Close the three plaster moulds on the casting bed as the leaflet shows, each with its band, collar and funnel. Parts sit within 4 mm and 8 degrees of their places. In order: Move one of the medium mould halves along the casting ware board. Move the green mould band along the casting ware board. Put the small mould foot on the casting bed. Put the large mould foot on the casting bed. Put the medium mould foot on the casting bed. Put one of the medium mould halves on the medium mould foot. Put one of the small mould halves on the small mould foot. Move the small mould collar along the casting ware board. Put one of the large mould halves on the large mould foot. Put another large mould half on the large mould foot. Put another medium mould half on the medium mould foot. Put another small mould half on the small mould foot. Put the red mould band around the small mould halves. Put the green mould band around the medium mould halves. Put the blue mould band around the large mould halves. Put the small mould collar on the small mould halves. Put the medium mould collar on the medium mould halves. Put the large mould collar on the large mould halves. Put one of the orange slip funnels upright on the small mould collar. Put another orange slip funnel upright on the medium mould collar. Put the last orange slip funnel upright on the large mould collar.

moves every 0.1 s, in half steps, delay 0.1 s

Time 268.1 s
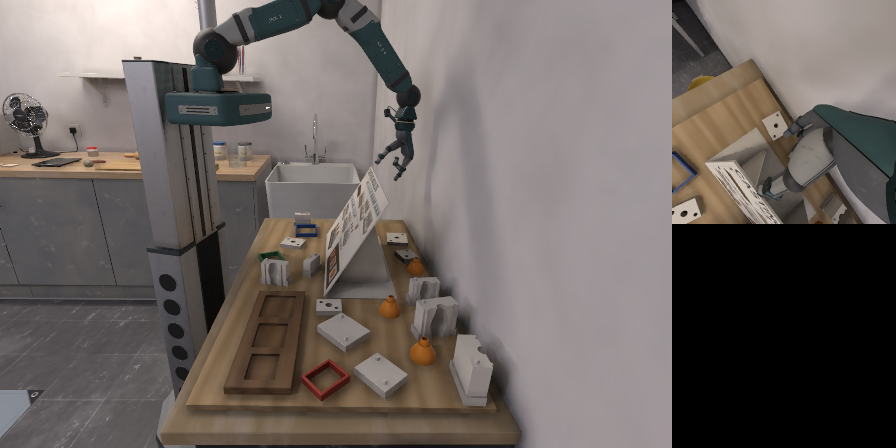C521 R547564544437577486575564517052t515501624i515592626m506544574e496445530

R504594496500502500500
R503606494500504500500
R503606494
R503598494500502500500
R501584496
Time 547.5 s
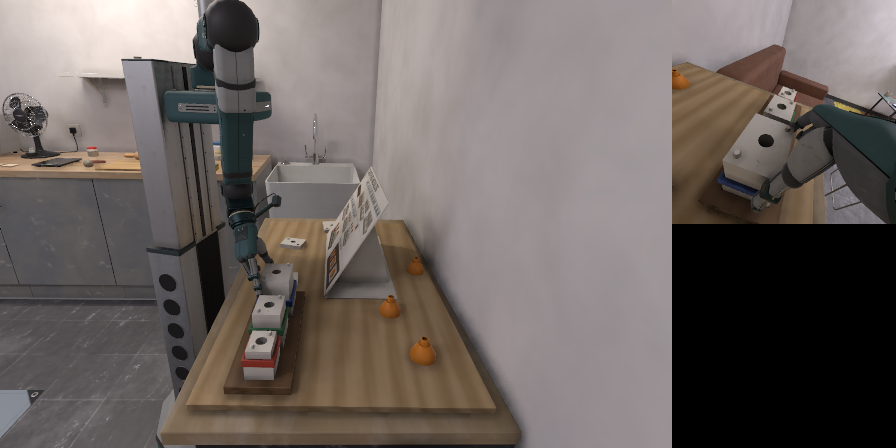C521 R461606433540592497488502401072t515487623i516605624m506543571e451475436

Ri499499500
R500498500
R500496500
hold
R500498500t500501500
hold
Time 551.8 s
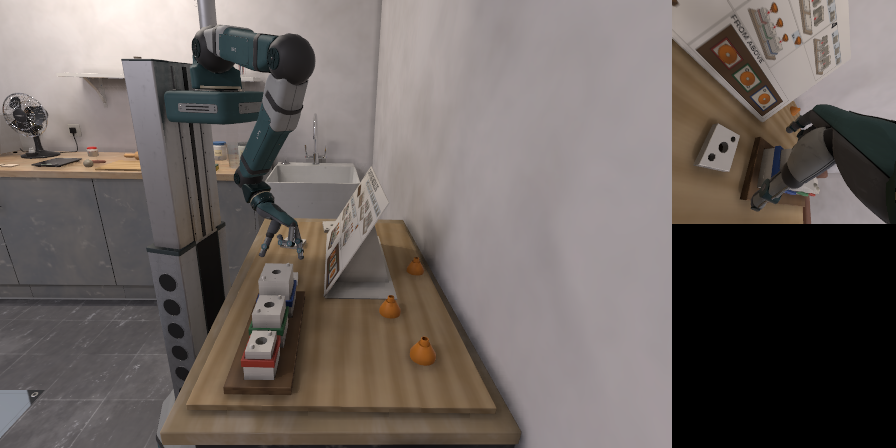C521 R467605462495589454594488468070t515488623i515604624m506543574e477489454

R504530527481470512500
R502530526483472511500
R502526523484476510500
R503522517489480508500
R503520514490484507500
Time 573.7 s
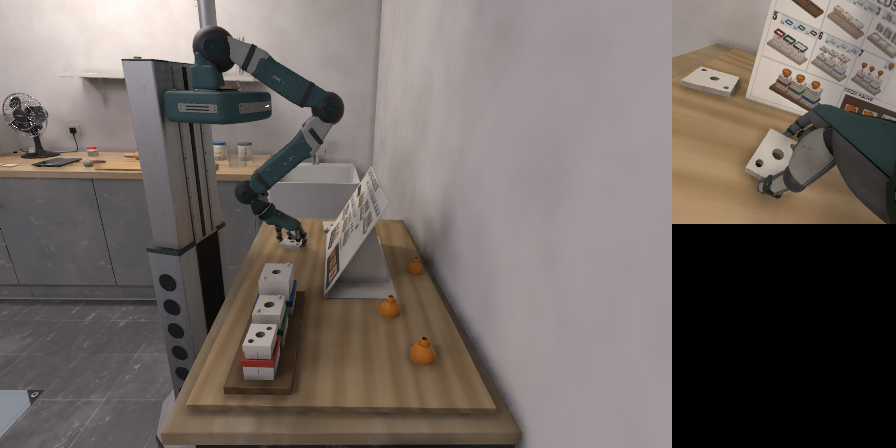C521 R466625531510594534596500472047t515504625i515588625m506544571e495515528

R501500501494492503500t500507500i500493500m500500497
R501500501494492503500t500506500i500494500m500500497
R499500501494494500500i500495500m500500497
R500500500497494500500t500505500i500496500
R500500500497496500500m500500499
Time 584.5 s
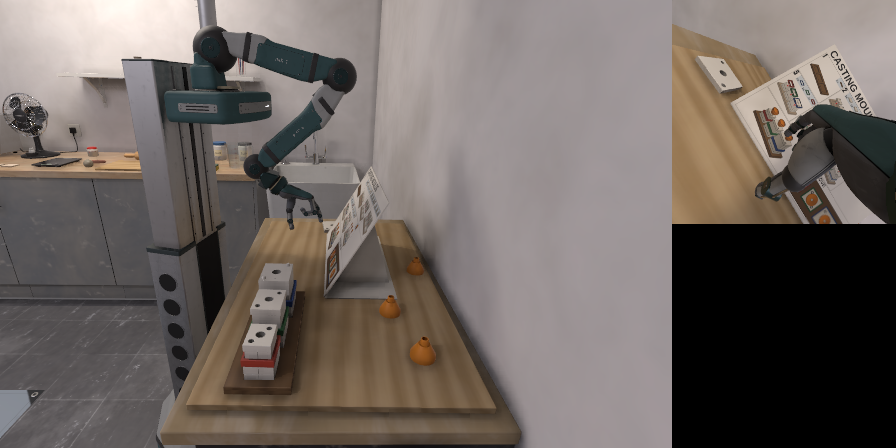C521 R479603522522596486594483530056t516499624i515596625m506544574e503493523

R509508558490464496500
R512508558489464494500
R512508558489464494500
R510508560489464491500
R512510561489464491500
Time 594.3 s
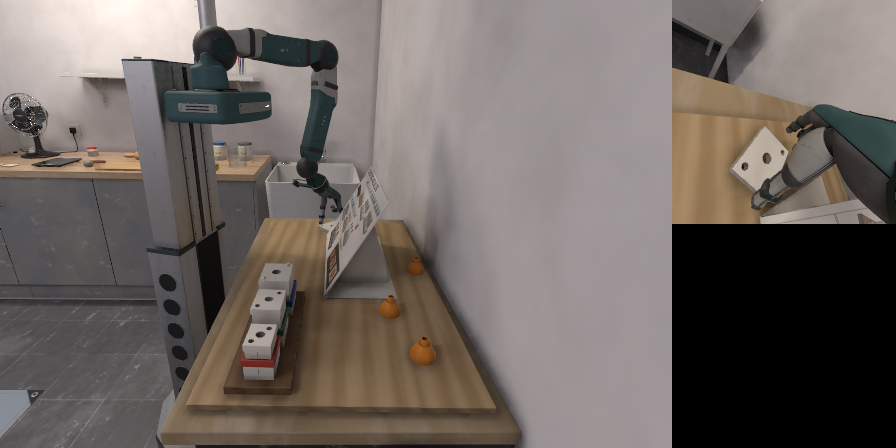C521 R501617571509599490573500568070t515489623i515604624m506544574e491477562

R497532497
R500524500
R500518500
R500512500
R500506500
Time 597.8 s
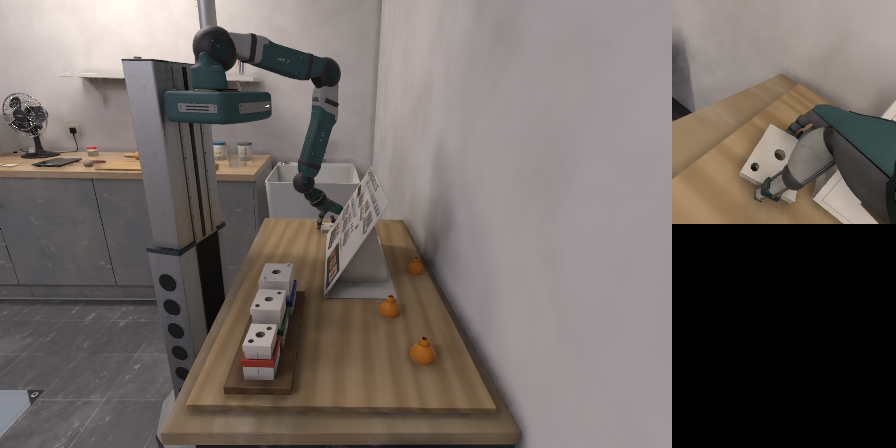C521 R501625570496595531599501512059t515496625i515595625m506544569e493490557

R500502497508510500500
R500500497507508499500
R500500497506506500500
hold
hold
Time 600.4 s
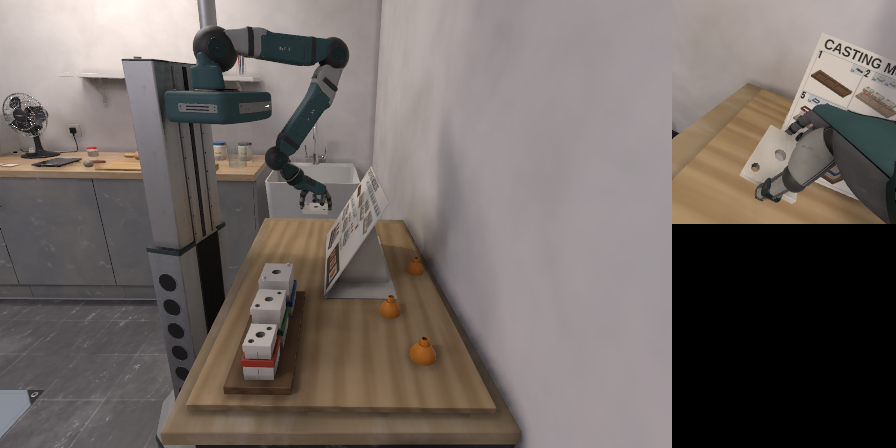C521 R485599548505592538599500488058t515497624i515595625m506545563e499477547

R469502402500538500500
R475500408500540500500
R476500412500540500500
R480500416500540500500
R482500420500540500500
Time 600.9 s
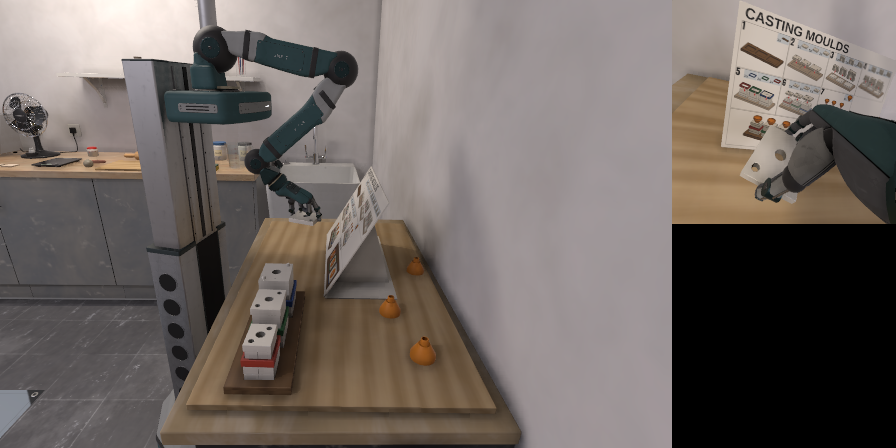C521 R478600524518592535589500455058t515497624i515595625m506545563e504489519

R484500423500538500500
R484500426500538500500
R486500425500538500500
R487498423500538500500
R487498421499540499500
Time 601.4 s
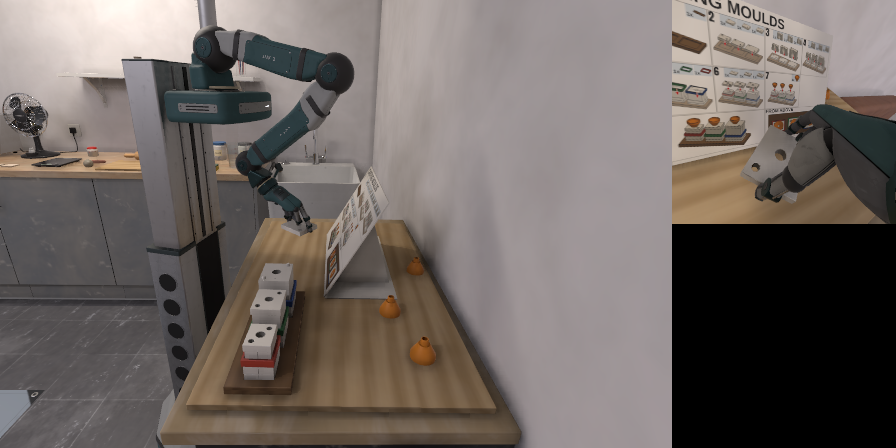C521 R474600504529592527568500427058t515497624i515595625m506545563e500492490

R486498419499540499500
R486498416499538501500
R486496411499538501500
R488488404500538500500
R488480398500538500500
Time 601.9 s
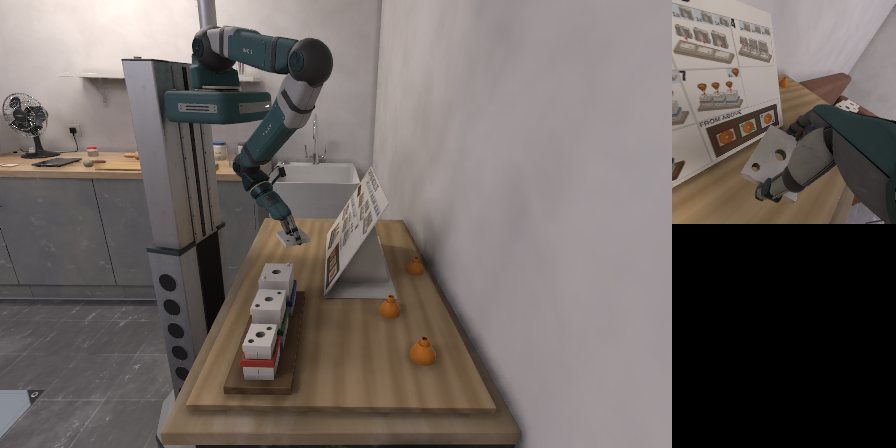C521 R471599482536592515538500408058t515497624i515595625m506545563e486488463

R488472398500534500500
R488468401500530500500
R488470404500526500500
R489476405499524501500
R492484405499520501500
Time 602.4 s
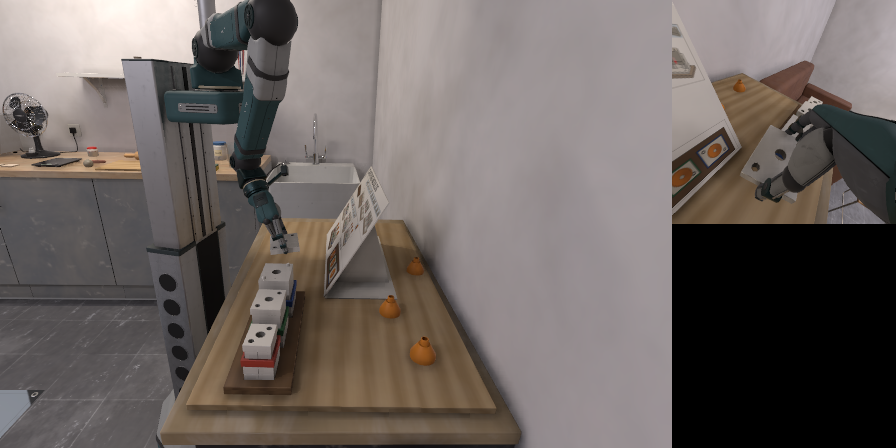C521 R469592456539592505511500401058t515497624i515595625m506545563e468470446

R492492408500518500500
R492498419500516500500
R491502433499512499500
R494510453499508501500
R496516470
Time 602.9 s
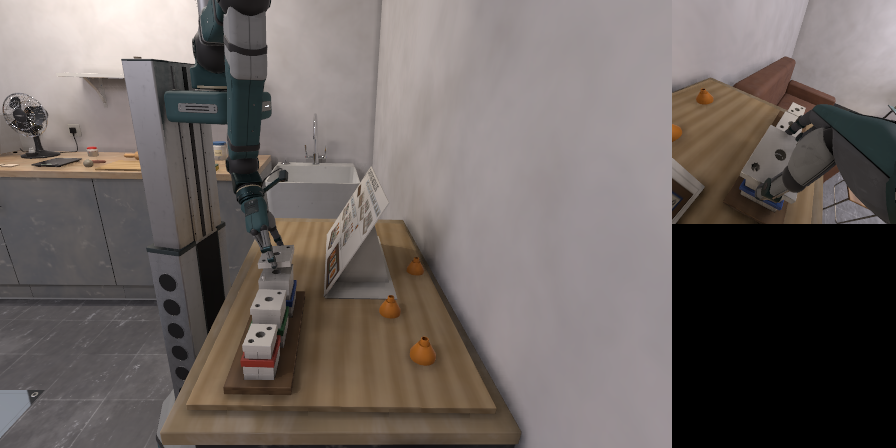C521 R468591435540592499496500400057t515497624i515595625m506545563e457460441

R497516486
R499512496
hold
R499502501t502513502
hold
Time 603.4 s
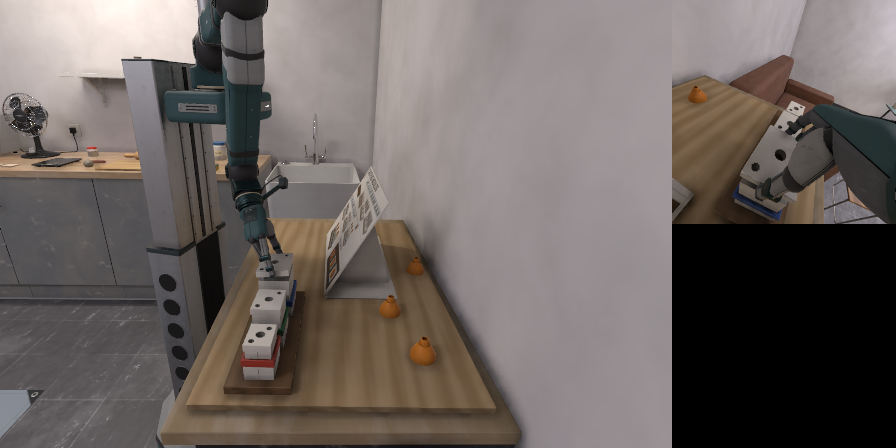C521 R467594432539592498496500400057t515497624i515595625m506545563e455462439

R500500500
hold
hold
R500500503499500499500t500513501
R501502504496500499500
R501504504
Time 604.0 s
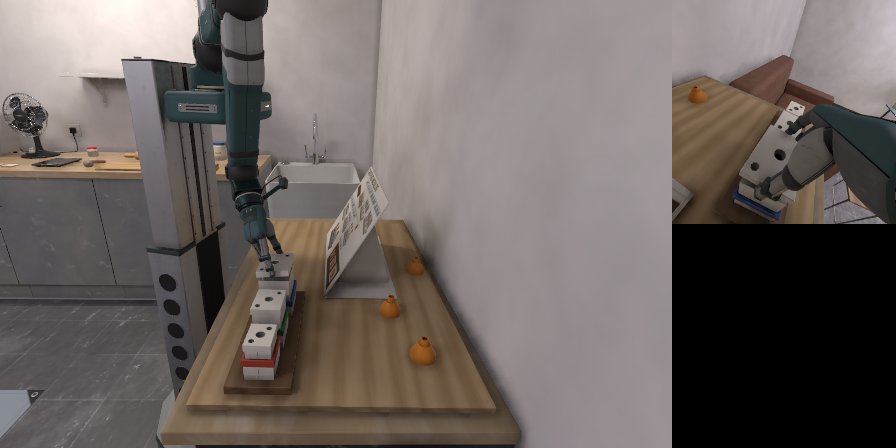C521 R467594432540592498496500400058t516497625i515595625m506545563e455463439

R501506501499500499500
R500510500
R500510500
R500510500
R500510500
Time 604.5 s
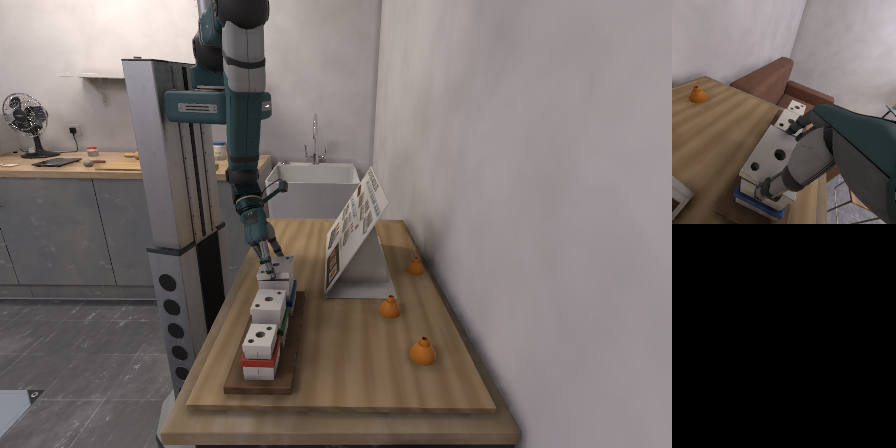C521 R467596433541591497496498400058t516497624i515595625m506545563e456466439

hold
R500502500
Rt499513501
hold
Rt499510501i501490501
Rt500503501i500497501
R500496500t500499500i500501500
R500486500t500497500i500503500
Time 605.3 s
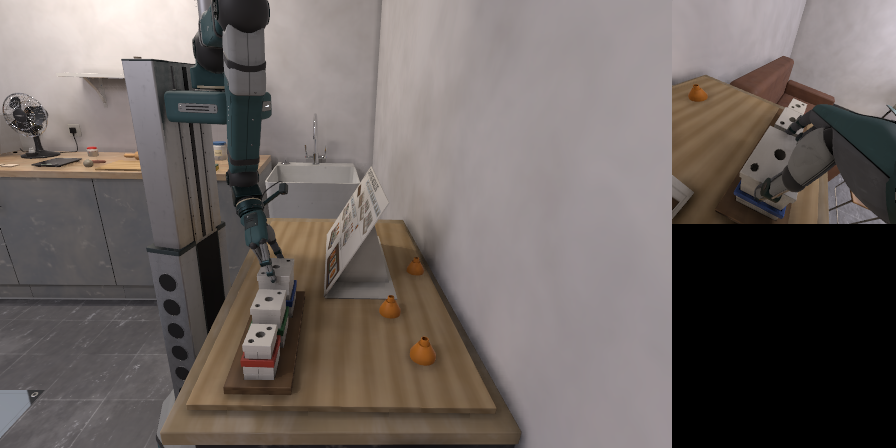C521 R468598433541591497496498400059t516496624i515595625m506545563e456467439

R500474500t500495500i500505500
R501462499t500494499i500506500m500499505
R507460496499498499500t500498500m500499506
R523470489499498496500m500500506
R539484482499498493500m500500506
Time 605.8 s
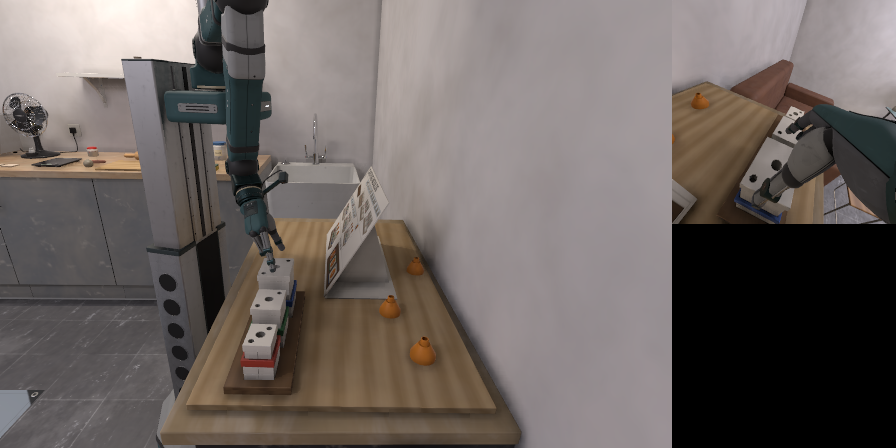C521 R469590432541591496496498400068t515490624i515602625m506544567e456460440

R557498473499496490500m500500505
R574506465499496490500m500499504
R586516459499496487500
R590522458499498484500m500500501
R590526458499498484500
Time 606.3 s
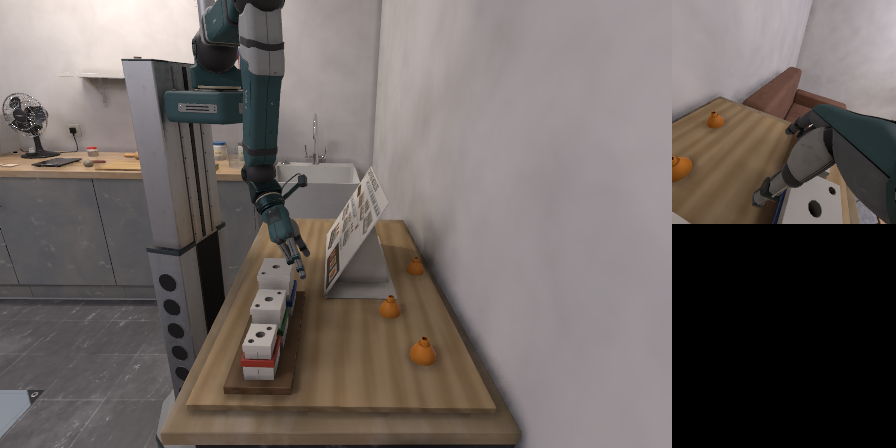C521 R487591424550587497499497400066t515491624i515601625m506543574e463459444

R590526458499498484500
R590528458499500484500
R590528458500500483500
R589526456502500484500
R590526455502502484500
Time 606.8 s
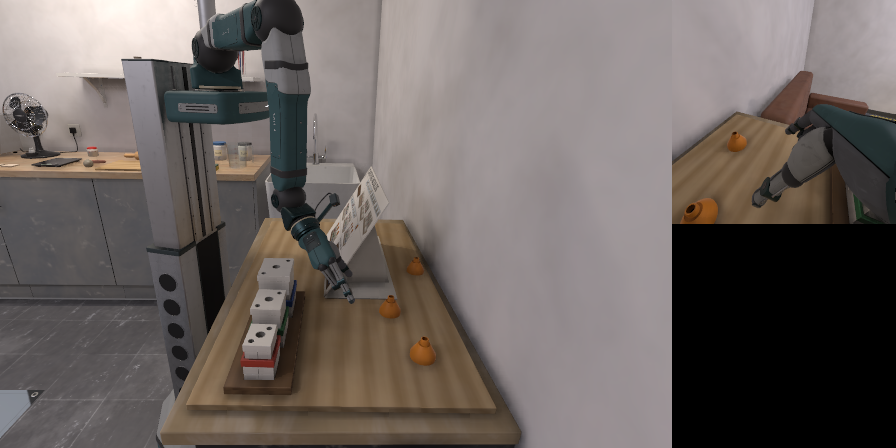C521 R511598412562579497499497400066t515491624i515601625m506544574e471470448

R589528456500502483500
R586528456500502483500
R580524459502502484500
R573522463502502487500
R559518469502502490500
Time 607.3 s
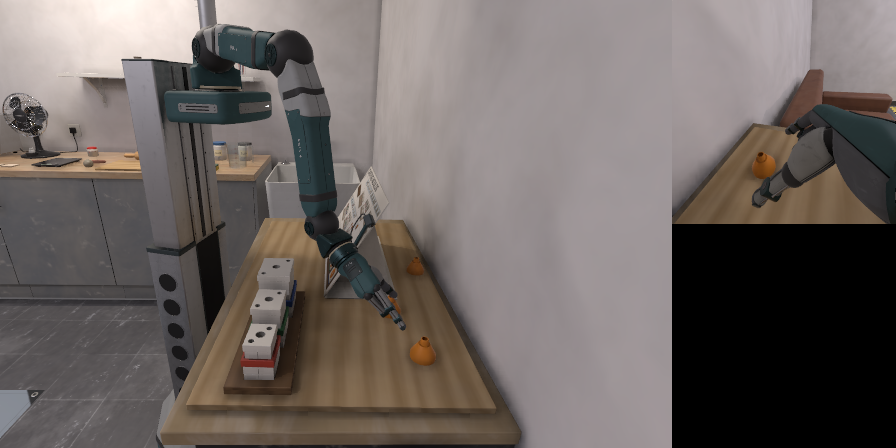C521 R535604401572569497498499400066t515491624i515601625m506544574e476486452

R547516474502502490500
R533516479
R523516486500500494500
R511512492
R504510496
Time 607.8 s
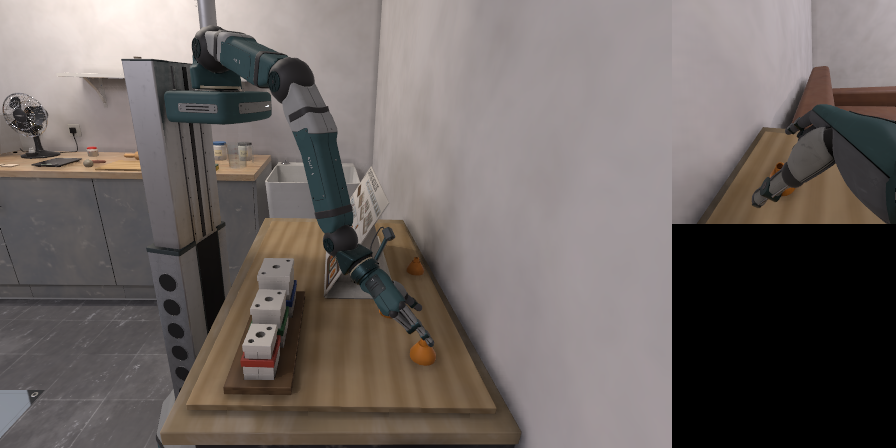C521 R545608396576565497497500400066t515491624i515601625m506544574e476498455

R500506497
R499504499500500500500
R499500499
hold
Rt500507500i500495500
R500502500t500513500i500489500
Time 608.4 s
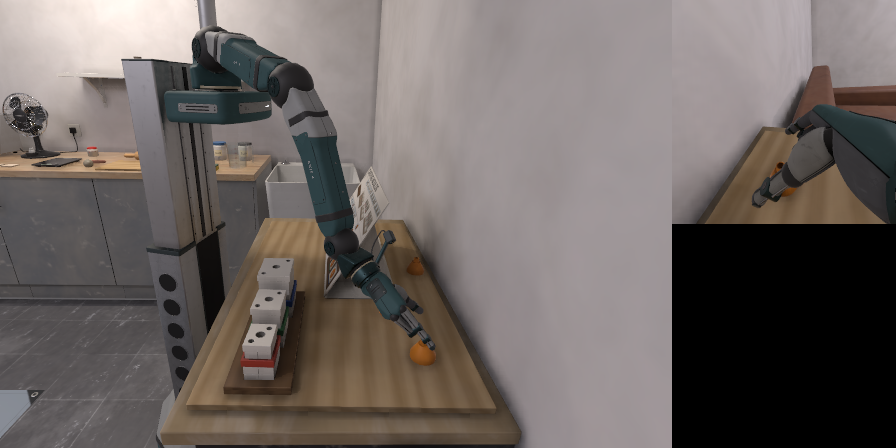C521 R546610395576564497497500400066t515491624i515601625m506544574e476500455

Rt500512500
R500504500t499511500
Rt499513500i500493499
R500504500t500513500i500489500
R500504500t500511500i500488500
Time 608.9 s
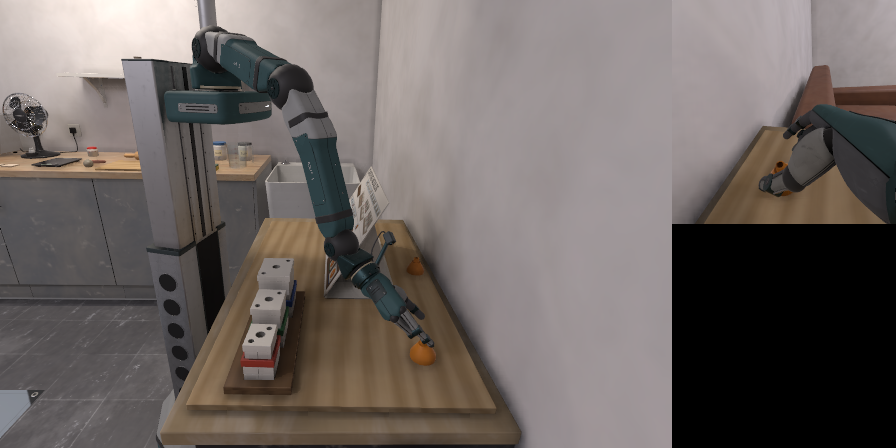C521 R546610395576564497497500400043t515508625i515589625m506544574e476501456

Rt500509500i500488500
R499504501t500508500i500488500
Rt500498500i500498500
Rt501504499i501494499m500500499
Rt500504500i500497500m500500501
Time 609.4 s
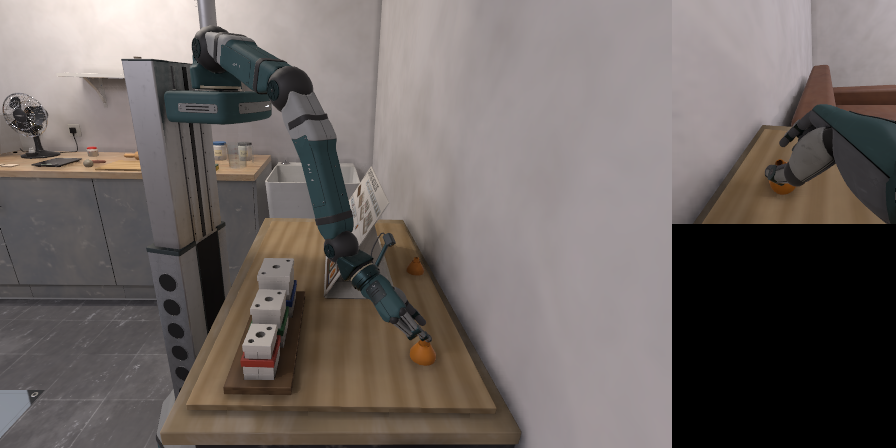C521 R545611396576564497497500400021t515521625i515571626m506544574e476502456

Rt500504500
Rt500499500i499500500m500500501
R500506500t500505499i500494499m500500499
R499518499t500502500i500497500m500500499
R497524500t501507499i501494499m500500498
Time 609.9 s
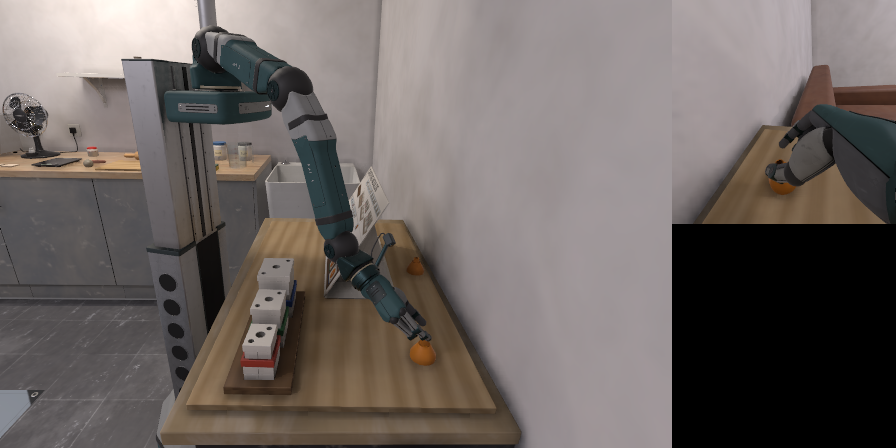C521 R546612395576564497497500400017t515524624i515568625m506544574e476503456

R497522500t500499500i500503500m500500501
R499516499
R500514500
R500508500
hold
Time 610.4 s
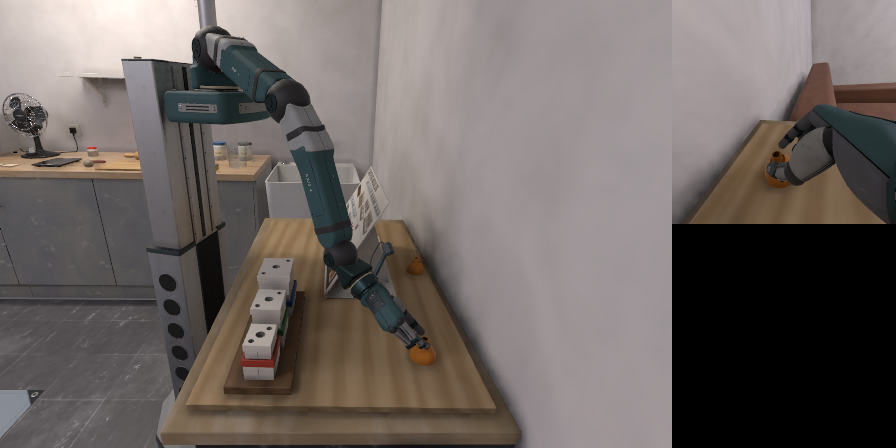C521 R545617395576565497496500400015t515526624i515568625m506543574e474509457

hold
hold
R500502500t500504500i500497500
hold
R500502500i500497500
Rt500503500i500497500
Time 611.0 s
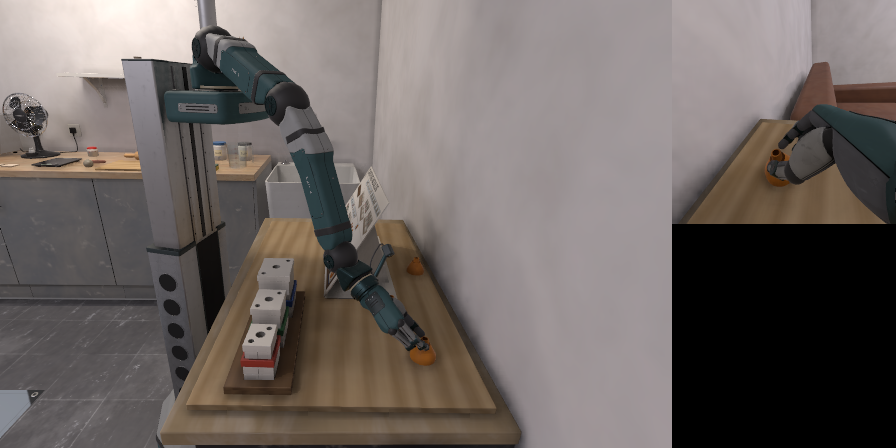C521 R545617395576564497496500400011t515528624i515566625m506543574e474510458

Rt500503500i500497500
Ri500496500
Rt500503500i500496500
Ri500496500
Rt500503500i500496500
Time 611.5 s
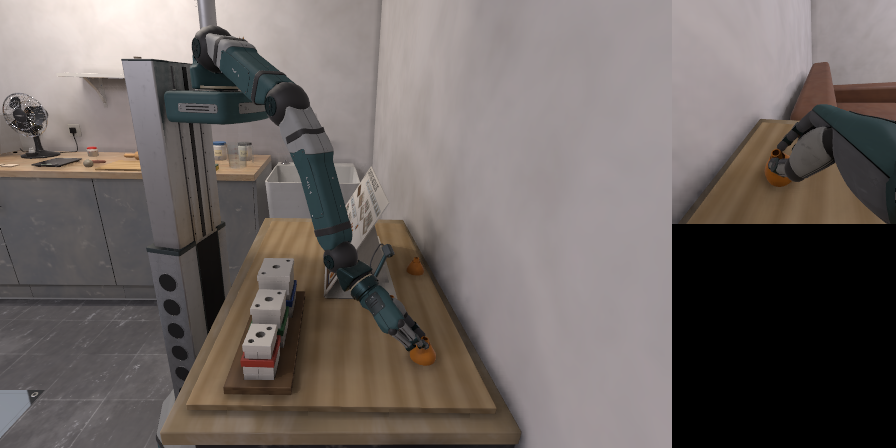C521 R545618395576564497496500400005t515532624i516561625m506543575e474510458

Rt500499500i499500500
Rt500503499i500497499m500500499
Rt500507498i501493498m500500497
Rt501510497i502491497
Rm500500497
R500498500m500500497
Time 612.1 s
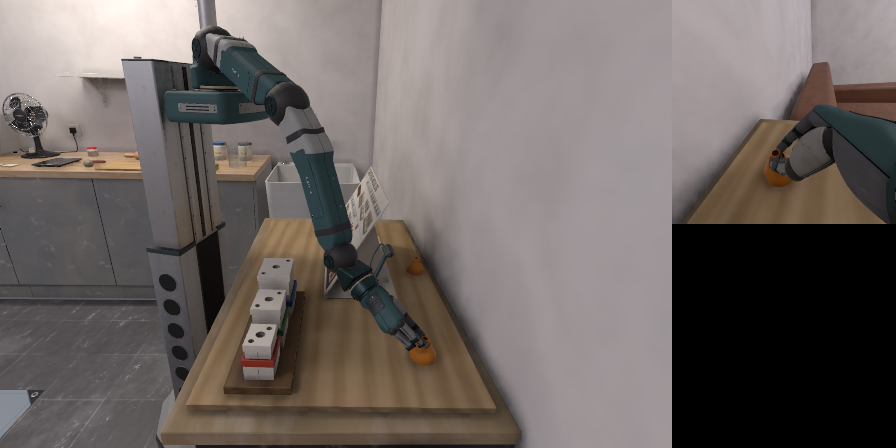C521 R545618395576564497496500400003t515533624i516559625m507544572e474510458

R497486500t501508498m500500497
R497474500499500501500t500506499i500495499m500500497
R494474500498496507500t500503500i499498500m500500497
R490482501497494514500m500500497
R484486501494490520500t500502499m500500499
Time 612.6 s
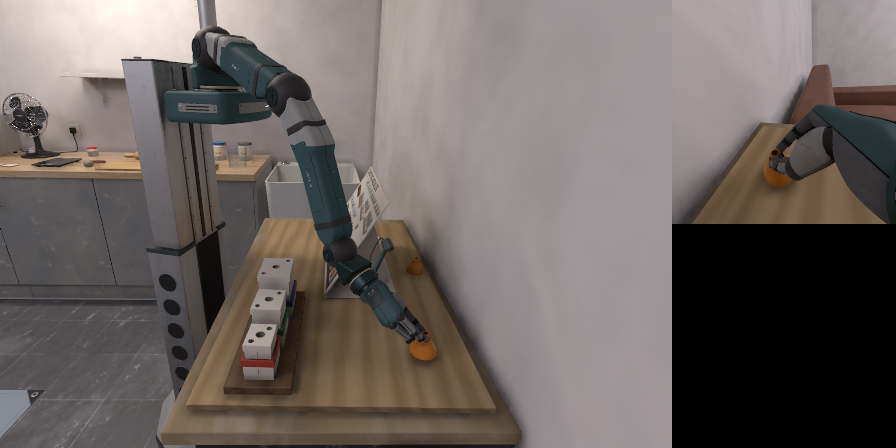C521 R544614395575566497497499400003t515534624i516559625m507544568e475504456

R482490501491486525500
R477492500492484530500t501504499i501495499m500500501
R476492501492482532500
R476492501491480531500
R476494501491480531500
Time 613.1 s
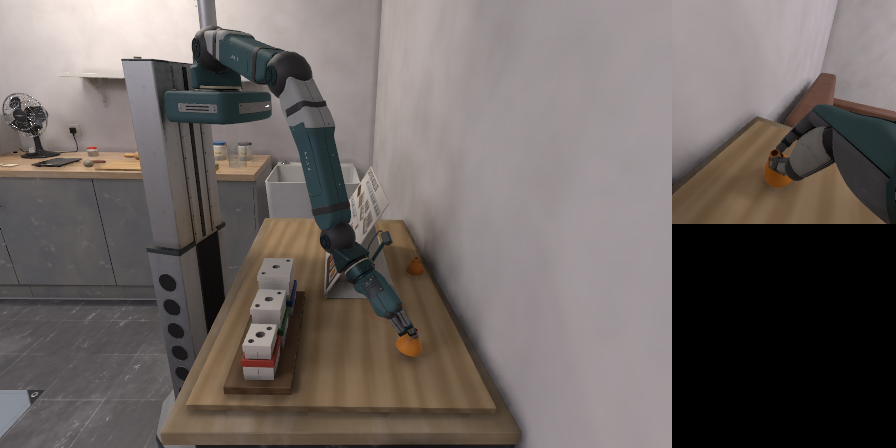C521 R538612396558581501511493401003t516533624i516559626m507544567e475494453

R476496501494478531500
R476496501494478531500
R475496500495478530500
R473498501495478530500
R476498501495478527500
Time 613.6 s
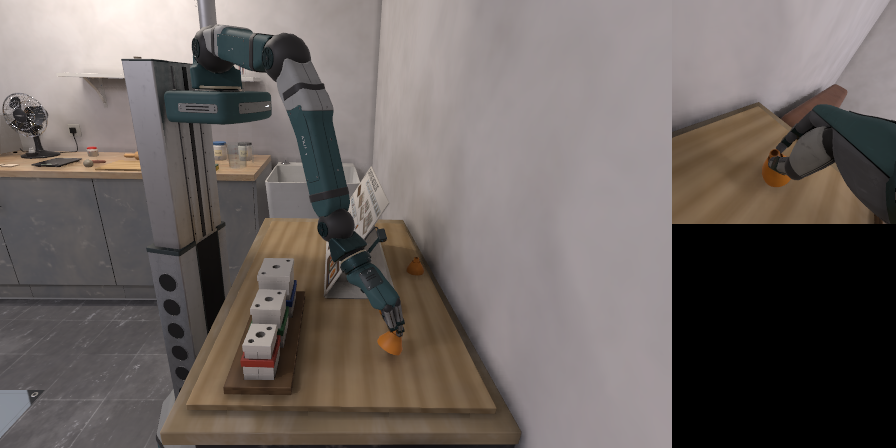C521 R531611396533594504532493406003t516533624i516559626m507544567e475487451

R479500501497478525500
R483500500498482521500
R486502500498486516500
R490512501500490511500
R494524503498492507500
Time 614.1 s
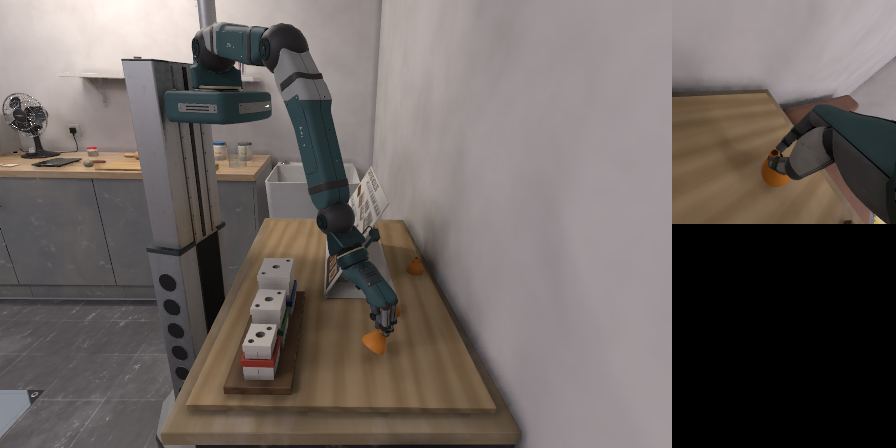C521 R525611396513599505549498413003t516533624i516559626m507544567e474483450

R507526507501498501500
R517522512503504497500
R520520515504508493500
R518524513504510490500t498504499
R515526510506510492500t497505499
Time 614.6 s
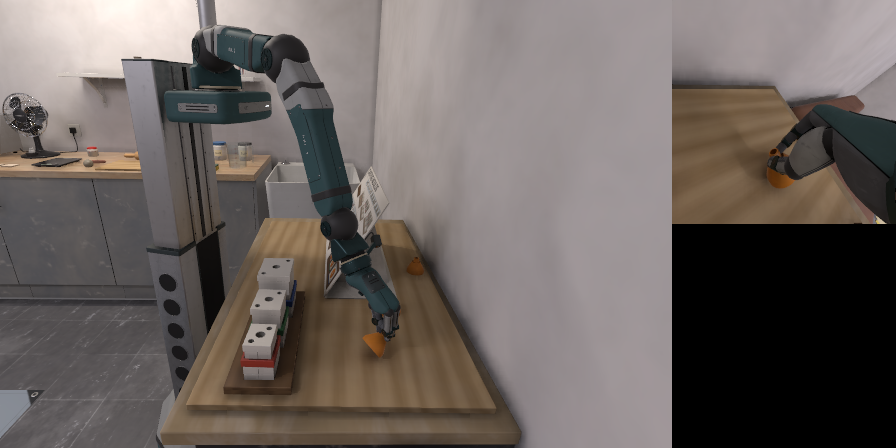C521 R527616398512599507550500413003t517533624i516558626m507544567e474488451

R511526509504510493500t497506498i501495498m500500499
R506524506503506494500t496507498
R507512504t500505499i500496499
Ri500497499
Rm500500501
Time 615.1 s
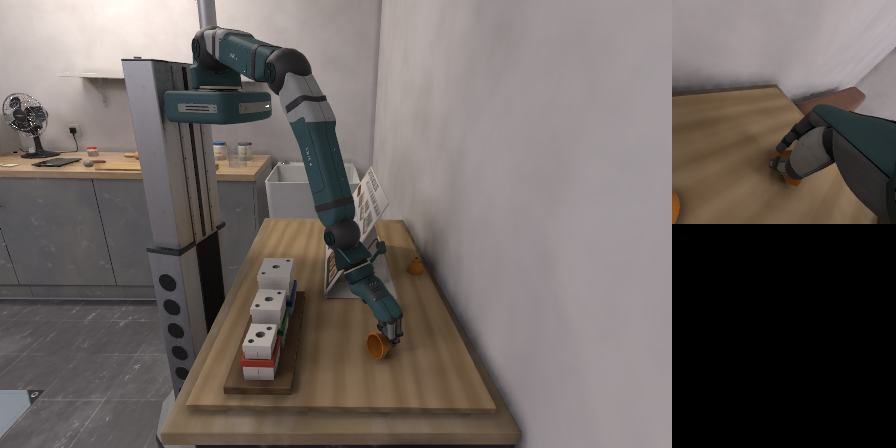C521 R530621400518598509545500411002t515534624i516558625m507544567e475494453

R501500501
hold
Rt500503499i500497499
Rt500501500i500499500
Rt500499500i500501500
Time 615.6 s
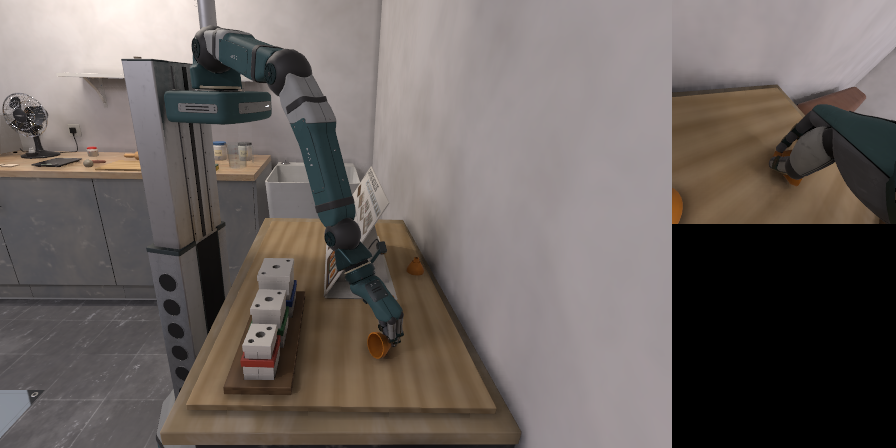C521 R531621401519598509545500411002t515534624i516559625m507544568e475494453

Rt500497500i500503500
Rt500495500i500505500
Rt500483500i499518500m500500502
R499500499t500475500i499526500m500499504
Rm500500505
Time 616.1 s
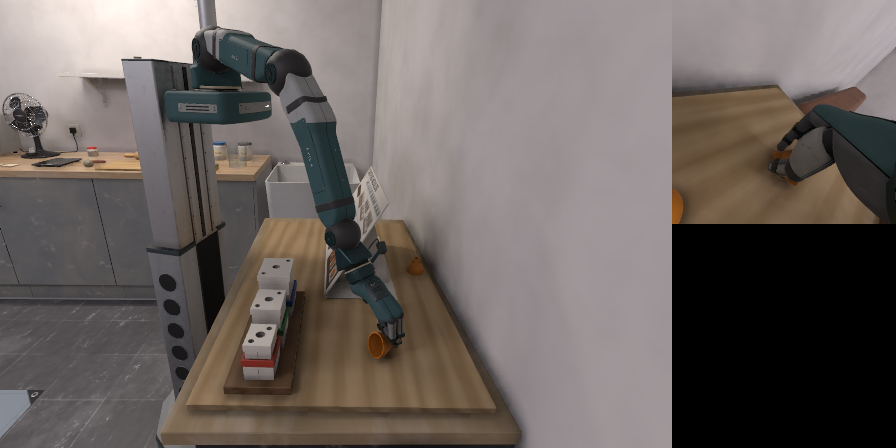C521 R531621401519598509545500411012t515528625i516566626m507544568e475494453

Rm499500504
Ri500503500
Rm500500502
Rm500500501
hold
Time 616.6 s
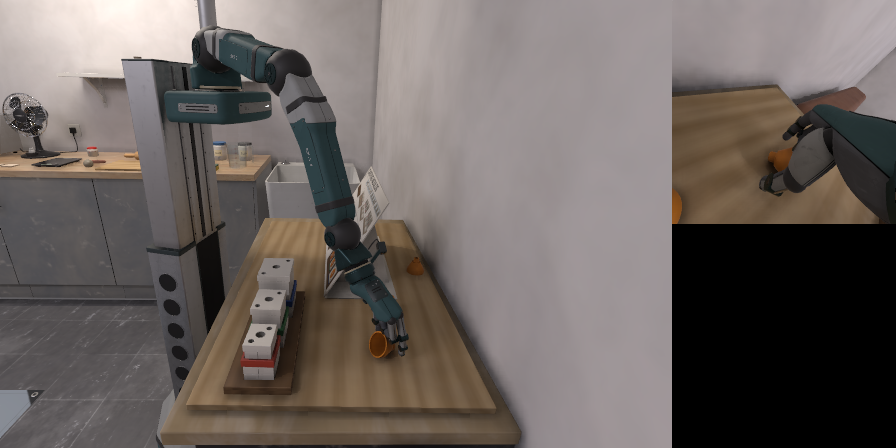C521 R530621400518598509545500411043t515506624i515587626m506543574e475494453

R500488500
R500474500
R500460500
R496456499
R486462494499498504500
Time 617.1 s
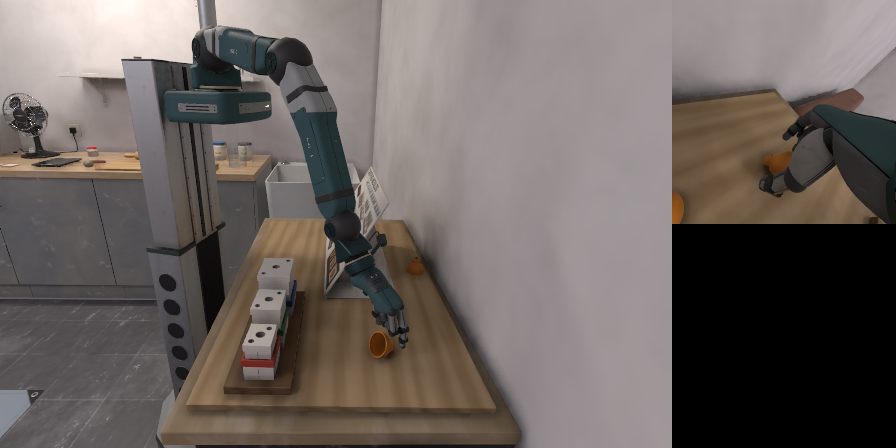C521 R530615400519598509545500410043t515506624i515587626m506544574e476489452

R478476491497496506500
R478492491497496506500
R480502494499498504500
R486508494499498504500
R493508496
